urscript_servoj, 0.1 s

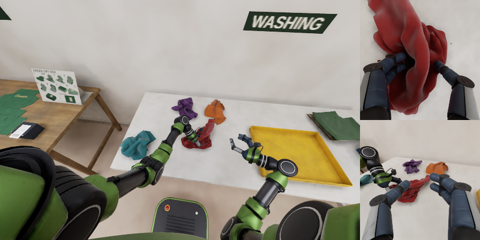R joints 38 -7 115 85 -110 24, 495 -259 241, 85 46 -25, 47 -88 0, 40, tips 0 -29 145, 12 28 147, -12 28 147. L joints -17 23 67 47 -101 38, 570 -65 39, 23 -45 -87, -89 -46 0, 57, tips 0 37 146, 12 -37 147, -12 -36 147. Torso joints 643. Base. Head 8 52. Camera 108 9 862, 61 9 -79, 14 -99 0
servoj([0.6698, -0.1302, 2.0120, 1.4753, -1.9173, 0.4248]) # right
rq_move(175) # right
set_thumb([0.000, -0.029, 0.145]) # right
set_index([0.012, 0.028, 0.147]) # right
set_middle([-0.012, 0.028, 0.147]) # right
servoj([-0.2988, 0.3989, 1.1632, 0.8271, -1.7557, 0.6556]) # left
rq_move(140) # left
set_thumb([0.000, 0.037, 0.146]) # left
set_index([0.012, -0.037, 0.147]) # left
set_middle([-0.012, -0.036, 0.147]) # left
set_torso([0.643])
set_base([0.000, 0.000, 0.0000])
set_head([0.1396, 0.9073])

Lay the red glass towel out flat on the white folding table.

rq_move(174) # right
servoj([-0.3002, 0.4031, 1.1431, 0.8250, -1.7430, 0.6446]) # left
rq_move(141) # left
set_index([0.012, -0.036, 0.147]) # left
